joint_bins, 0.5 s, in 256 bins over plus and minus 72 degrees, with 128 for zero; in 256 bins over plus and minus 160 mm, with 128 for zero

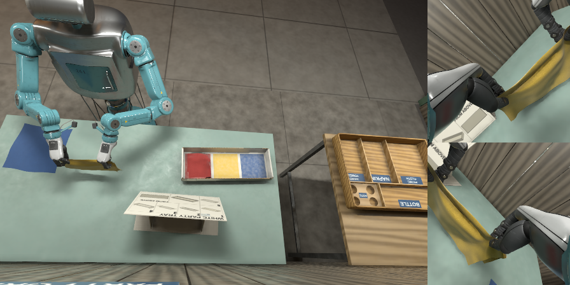R joints 46 13 -44 104 8 -84 40, 562 -58 960, 20 3 -98, 97 14 20, 0, tips 16 32 124, 22 46 124, 4 46 125. L joints 46 26 -43 109 17 -80 40, 562 127 961, 20 -3 -98, -97 14 -20, 0, tips 16 -30 124, 20 -45 124, 4 -45 125. Torso joints 325. Base. Camera 936 499 2076, -42 11 -90, -1 99 13

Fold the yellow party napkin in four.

129 128 128 129 128 127 128 0 128 128 128 128 128 128 128 128 128 129 128 128 129 129 127 128 0 128 128 128 128 128 128 128 128 128 128 128 128 128
